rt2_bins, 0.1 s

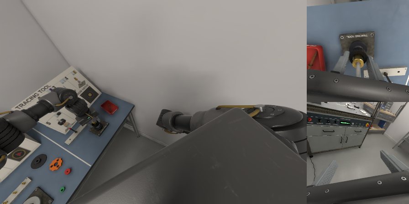R -136 -357 78, -93 4 -36, -16 84 51, 110. L 570 185 78, 0 0 -100, -34 94 0, 45. Camera 115 -34 734, 52 -27 -81, -46 -89 0

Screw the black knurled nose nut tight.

0 128 128 128 128 128 128 0 128 128 128 128 128 128 186
